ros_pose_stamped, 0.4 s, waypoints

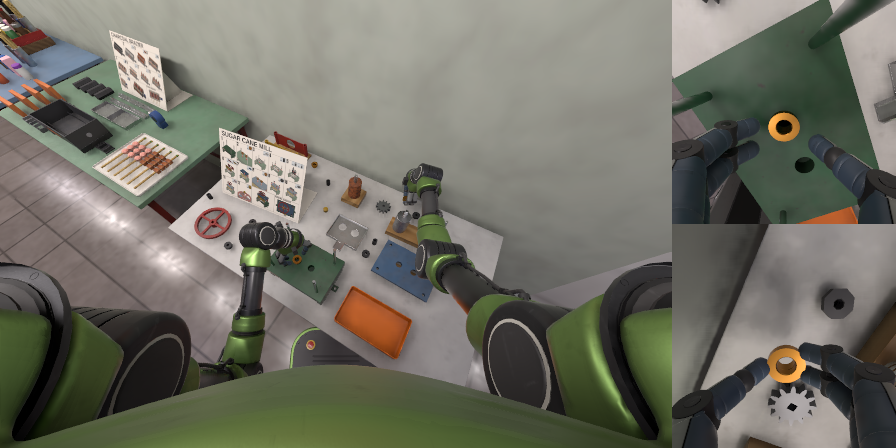R 712 -317 66, 0 0 -100, -100 -5 0, 25, tips 0 -21 145, 12 21 146, -12 21 146. L 409 142 132, 0 0 -100, 49 -87 0, 43, tips 0 31 145, 12 -30 147, -12 -29 146. Base. Head 0 60. Camera 101 -1 894, 50 0 -87, 0 -100 0
right_pose: {position: {x: 0.7122, y: -0.3169, z: 0.0657}, orientation: {x: 0.724, y: -0.690, z: 0.000, w: 0.000}}
right_gripper: {position: 0.0246}
right_thumb: {thumb_x: 0.0000, thumb_y: -0.0208, thumb_z: 0.1449}
right_index: {index_x: 0.0115, index_y: 0.0213, index_z: 0.1464}
right_middle: {middle_x: -0.0115, middle_y: 0.0206, middle_z: 0.1463}
left_pose: {position: {x: 0.4087, y: 0.1425, z: 0.1320}, orientation: {x: -0.968, y: -0.251, z: -0.001, w: 0.002}}
left_gripper: {position: 0.0434}
left_thumb: {thumb_x: 0.0000, thumb_y: 0.0309, thumb_z: 0.1452}
left_index: {index_x: 0.0115, index_y: -0.0297, index_z: 0.1466}
left_middle: {middle_x: -0.0115, middle_y: -0.0294, middle_z: 0.1464}
base: {forward: 0.0000, left: 0.0000, turn_left: 0.000}
head: {pan: -0.001, tilt: 1.046}

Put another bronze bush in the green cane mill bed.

right_pose: {position: {x: 0.7022, y: -0.2969, z: 0.0957}, orientation: {x: 0.755, y: -0.656, z: -0.001, w: 0.000}}
right_gripper: {position: 0.0102}
right_thumb: {thumb_x: 0.0000, thumb_y: -0.0086, thumb_z: 0.1408}
right_index: {index_x: 0.0115, index_y: 0.0108, index_z: 0.1435}
right_middle: {middle_x: -0.0115, middle_y: 0.0111, middle_z: 0.1434}
left_pose: {position: {x: 0.4087, y: 0.1425, z: 0.1720}, orientation: {x: -0.968, y: -0.251, z: -0.001, w: 0.002}}
left_gripper: {position: 0.0367}
left_thumb: {thumb_x: 0.0000, thumb_y: 0.0287, thumb_z: 0.1452}
left_index: {index_x: 0.0115, index_y: -0.0276, index_z: 0.1466}
left_middle: {middle_x: -0.0115, middle_y: -0.0273, middle_z: 0.1464}
base: {forward: 0.0001, left: -0.0001, turn_left: 0.000}
head: {pan: 0.000, tilt: 1.046}
